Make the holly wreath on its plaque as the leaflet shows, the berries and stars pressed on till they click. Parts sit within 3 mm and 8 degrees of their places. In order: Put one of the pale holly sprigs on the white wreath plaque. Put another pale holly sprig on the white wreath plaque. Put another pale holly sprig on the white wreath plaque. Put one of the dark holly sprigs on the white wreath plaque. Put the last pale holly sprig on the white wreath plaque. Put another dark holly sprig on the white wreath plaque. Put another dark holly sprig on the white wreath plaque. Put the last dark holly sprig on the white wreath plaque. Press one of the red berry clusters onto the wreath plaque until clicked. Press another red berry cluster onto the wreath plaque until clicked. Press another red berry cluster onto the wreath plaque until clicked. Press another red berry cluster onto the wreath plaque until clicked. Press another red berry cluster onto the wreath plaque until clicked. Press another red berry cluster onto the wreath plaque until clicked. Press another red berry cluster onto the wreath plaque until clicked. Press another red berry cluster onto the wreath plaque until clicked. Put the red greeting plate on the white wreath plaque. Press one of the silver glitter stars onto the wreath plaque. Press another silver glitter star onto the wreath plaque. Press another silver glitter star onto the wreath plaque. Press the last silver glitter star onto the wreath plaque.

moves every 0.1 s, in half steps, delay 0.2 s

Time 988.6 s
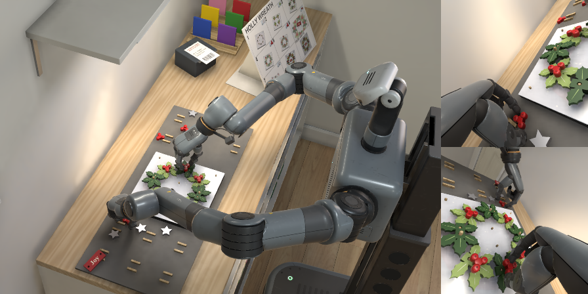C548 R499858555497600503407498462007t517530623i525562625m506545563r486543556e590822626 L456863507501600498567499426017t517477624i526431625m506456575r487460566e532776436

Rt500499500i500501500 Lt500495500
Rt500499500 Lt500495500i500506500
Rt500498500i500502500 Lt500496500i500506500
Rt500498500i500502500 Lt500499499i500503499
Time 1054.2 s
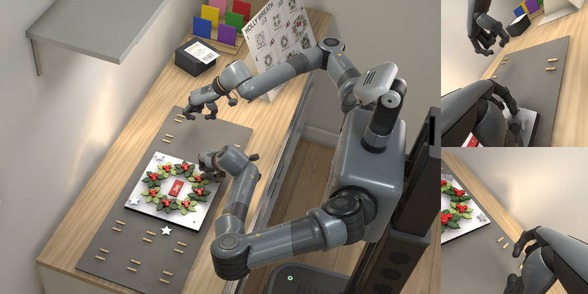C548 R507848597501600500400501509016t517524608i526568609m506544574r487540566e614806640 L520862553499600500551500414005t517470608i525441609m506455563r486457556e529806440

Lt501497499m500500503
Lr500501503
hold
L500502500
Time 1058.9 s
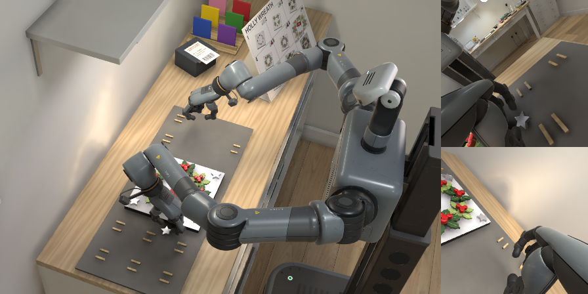C548 R507848597501600500400501509016t517524608i526568609m506544574r487540566e614806640 L489864503499600501408499539016t517476607i526431609m506456575r487460566e525796455

L500512500
L502510499
L502506499500502500500
L500504500
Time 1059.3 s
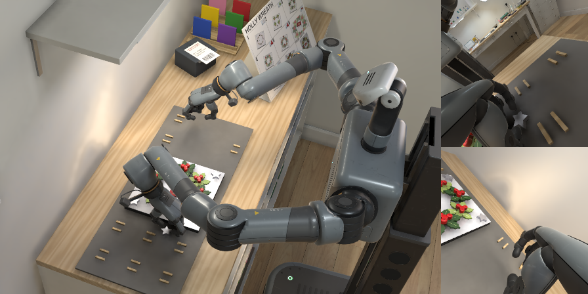C548 R507848597501600500400501509016t517524608i526568609m506544574r487540566e614806640 L489866503499600501408499539016t517476607i526431609m506456575r487460566e525797455

hold
hold
hold
Lt500495500i500505500
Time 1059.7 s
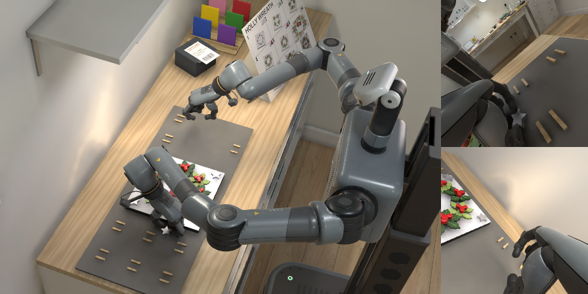C548 R507848597501600500400501509016t517524608i526568609m506544574r487540566e614806640 L489867503499600501408499540016t517476607i526431609m506456575r487460566e525797455

hold
Li500505500
Li500505500
Lt500499500i500505500
Lt500499500i500505500
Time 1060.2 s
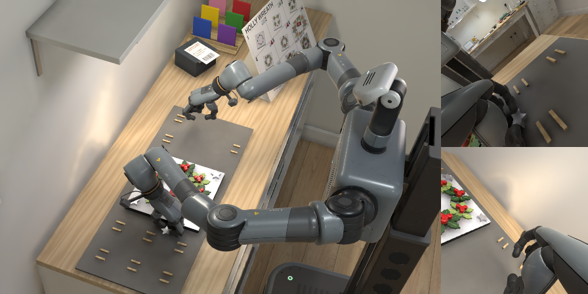C548 R507848597501600500400501509016t517524608i526568609m506544574r487540566e614806640 L489867503499600501408499540009t517472607i526436609m506456575r487460566e525797455

Lt500497500i500505500
Lt500501500i500501500
Lt500499499i500502498m500500499
Lt501496498i500504497m500500497r500500498
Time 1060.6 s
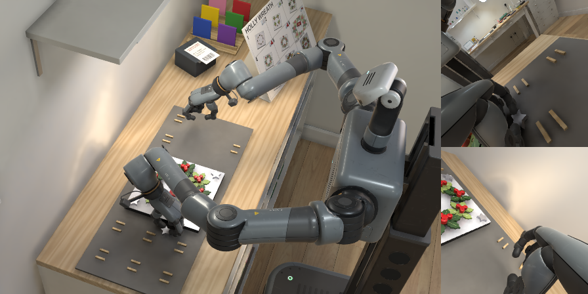C548 R507848597501600500400501509016t517524608i526568609m506544574r487540566e614806640 L489867503499600501408499540006t517471608i525441609m506456575r487460566e525797455

Lt501494498i500505497r500500497
Lm500500497
Lt501494498i500506497m500500497r500500497
Lm500500497r500500497
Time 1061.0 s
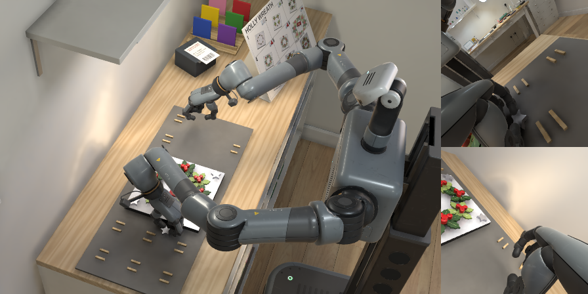C548 R507848597501600500400501509016t517524608i526568609m506544574r487540566e614806640 L489867503499600501408499540005t517470607i525441609m506456572r487460564e525797455

Lm500500497
Lt501494498i499507497m500500497r500500497
hold
L503494501m500500497r500499497
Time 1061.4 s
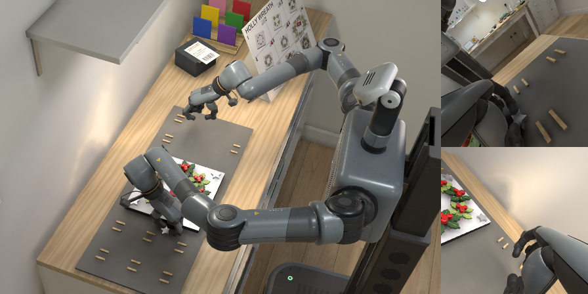C548 R507848597501600500400501509016t517524608i526568609m506544574r487540566e614806640 L489867503499600501408499540005t517470607i525441609m506456569r487460561e525797455

L503484501500498500500
L506470504500486500500m500500497r500499498
L514458506500468500500
L524460508500446500500e504474464
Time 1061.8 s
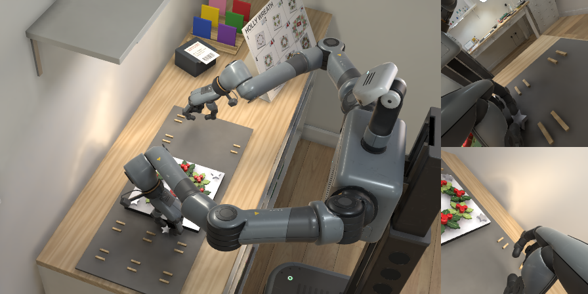C548 R507848597501600500400501509016t517524608i526568609m506544574r487540566e614806640 L490865503499600501407499538005t517470607i525442609m506456566r487459558e525796454

L536474513500426500500m500499499r500499499e509478448
L542488517500412500500e518484430
L547498517502406499500e527486417
L545500518502408499500e532480418
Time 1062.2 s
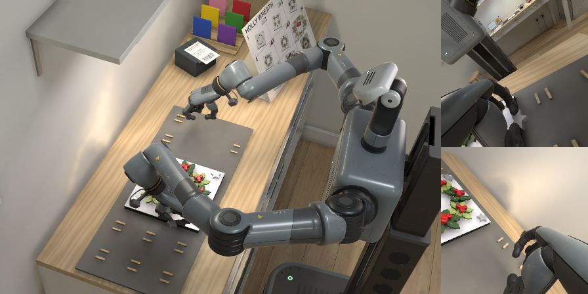C548 R508848597501600500400501509016t517524608i526568609m506544574r487540566e614806640 L496858506498600500400498494005t517470607i525442609m506456564r487458557e527791443

L541504515502414499500e537482423
L531506511504432498500e531486442
L519510506504458498500
L509508504502480499500
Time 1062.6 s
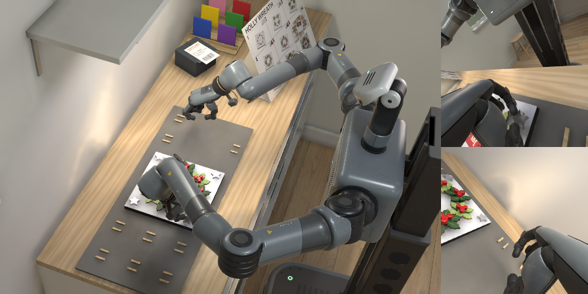C548 R507848596501600500400501509016t517524608i526568609m506544574r487540566e614805640 L503858509498600498421497439005t517470607i525442609m506455563r486457556e532788430

hold
L500502500
hold
hold
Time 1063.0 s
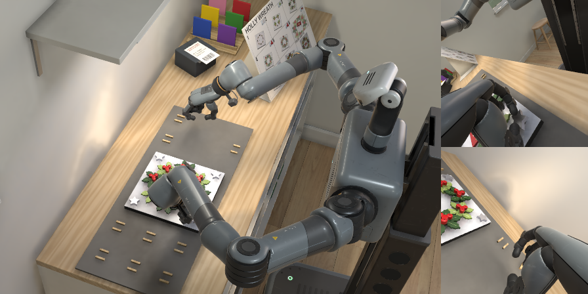C548 R507848597501600500400501509016t517524608i526568609m506544574r487540566e614806640 L506859511499600499435498424005t517470607i525442609m506455563r486457556e535787425

L500500500502498499500
L502504499502496499500
L502506499502494499500
L502506499
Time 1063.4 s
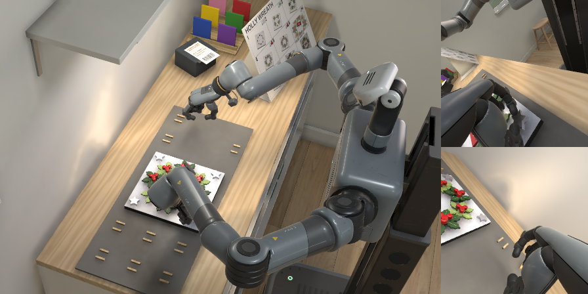C548 R507848597501600500400501509016t517524608i526568609m506544574r487540566e614806640 L506860510499600500436499423005t517470607i525442609m506455563r486457556e535787425

L502504499
L500506500
L500506500
L500504500
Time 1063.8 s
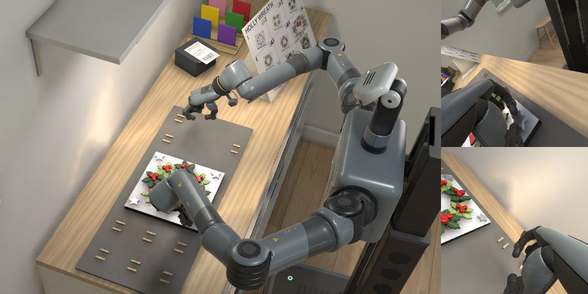C548 R507848596501600500400501509016t517524608i526568609m506544574r487540566e614806640 L506861510499600500437500422005t517470607i525442609m506455563r486457556e536788425

hold
hold
hold
L502498499
L501492497
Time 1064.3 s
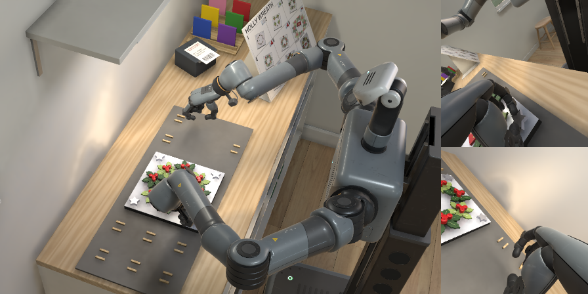C548 R508848597501600500400501509016t517524608i526568609m506544574r487540566e614806640 L506861510499600500437500422005t517470607i525442609m506455563r486457556e536788425

L499492498502500499500
L498496501504500500500
hold
L501504502
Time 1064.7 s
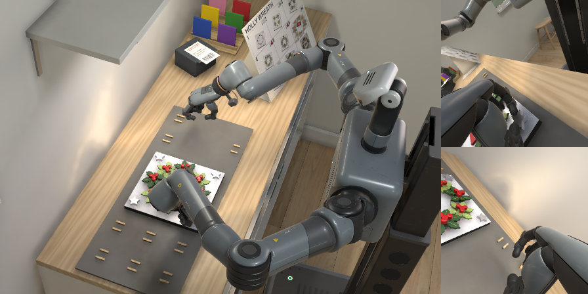C548 R508848596501600500400501509016t517524608i526568609m506544574r487540566e614806640 L506860510500600502437501422005t517470607i525442609m506455563r486457556e536788424

L501506502
L501508502
L500506500
L501504497
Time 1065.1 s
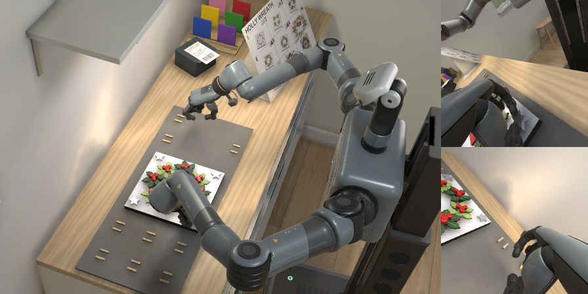C548 R507848596501600500400501509016t517524608i526568609m506544574r487540566e614806640 L506861511500600502437501422005t517470607i525442609m506455563r486457556e536788424

hold
hold
L499504498
L499508498
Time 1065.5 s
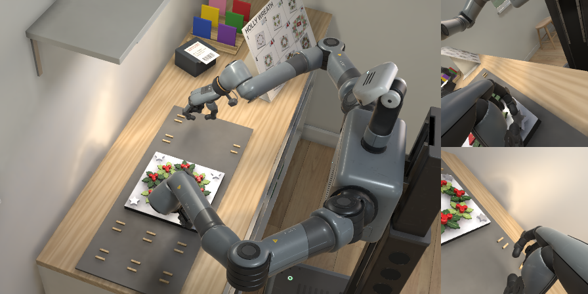C548 R507848597501600500400501509016t517524608i526568609m506544574r487540566e614806640 L506862510500600502437501422005t516470607i525442609m506455563r486457556e536789424

L499510498
L499510498
hold
Lt503494499i499507496
